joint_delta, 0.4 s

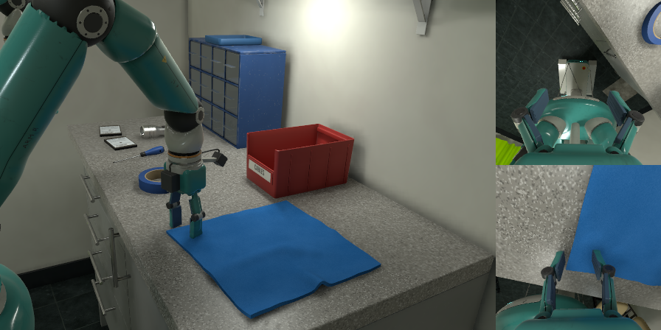R joints 25 13 117 -26 45 16, 377 -396 17, 0 0 -100, -41 -91 0, 47. L joints -37 30 83 -16 80 42, 439 -3 192, 0 0 -100, 0 -100 0, 96. Torso joints 538. Camera -321 -706 454, 90 24 -37, 27 -96 4

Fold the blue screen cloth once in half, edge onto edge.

R520493497509498472472 L499500499500501500500
